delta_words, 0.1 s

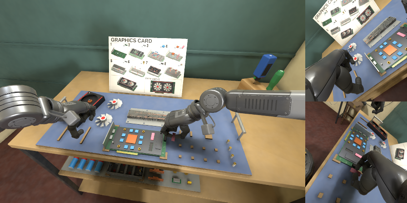R 72 475 308, -1 100 -7, -97 0 24, 2, tips 18 34 106, 18 57 108, 7 45 62, -10 42 56, -22 42 51. L -236 393 301, 0 100 0, -27 0 -96, 26, tips 16 -18 107, 16 -75 107, 6 -44 74, -10 -40 66, -21 -39 59. Base. Camera 515, -1 68 74, 100 2 0

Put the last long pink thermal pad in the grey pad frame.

R left 56 down 1 near 17 ccw 2 close 2t501505497i501495497m500500500r500500501l501499501 L right 0 tipaway 0t500500500i500500500m500500500r500500500l500500500 B500500500
